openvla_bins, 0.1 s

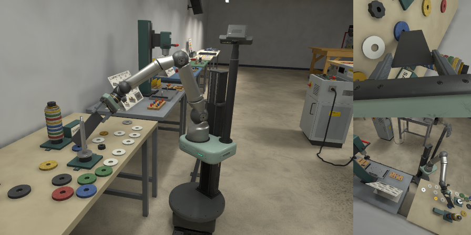R -428 -8 1345, -56 75 -36, -38 -61 -69, 76. Base. Camera 601, 3 -94 -33

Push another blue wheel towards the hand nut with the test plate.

131 127 132 128 128 128 152 128 128 128
